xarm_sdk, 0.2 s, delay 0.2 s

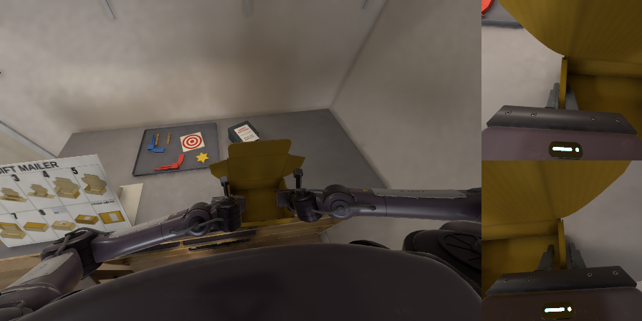R 368 -222 842, 57 -3 -82, -5 -100 0, 30. L 378 -4 839, 58 -3 -82, -6 -100 -1, 9. Base. Head -9 54. Camera 126 -12 1443, 57 -9 -81, -15 -99 0
right.set_servo_cartesian([368.2, -221.6, 842.0, -179.9, -35.0, -3.1])
right.set_gripper_position(229)
left.set_servo_cartesian([378.2, -4.4, 839.1, -179.3, -35.4, -3.7])
left.set_gripper_position(71)
base.move(0.0, 0.0, 0.0)
head.move(-8.6, 54.4)

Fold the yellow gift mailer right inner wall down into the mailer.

right.set_servo_cartesian([368.4, -222.1, 840.6, -180.0, -34.9, -3.1])
left.set_servo_cartesian([378.3, -4.8, 838.5, -179.1, -35.8, -3.8])
left.set_gripper_position(49)
base.move(0.0, 0.1, 0.0)
